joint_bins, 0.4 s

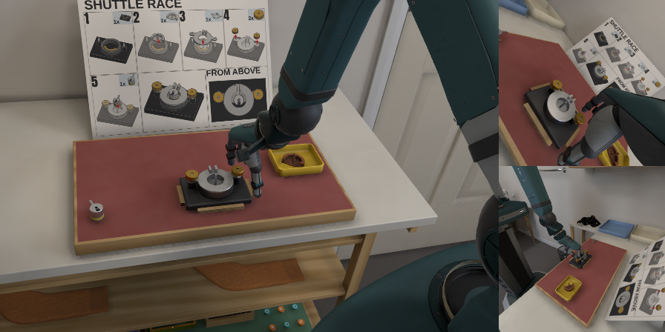R joints 6 44 120 -21 -5, 567 -42 78, 0 -5 -100, 100 -4 0, 58, tips 15 -3 125, 15 96 126, 7 44 74. Torso joints 716. Base. Camera -46 398 689, 63 -47 -62, -53 -84 9

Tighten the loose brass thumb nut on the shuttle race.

124 131 124 123 79 154 128 128 128 128 128 128 128 128 128 128 128 128 128
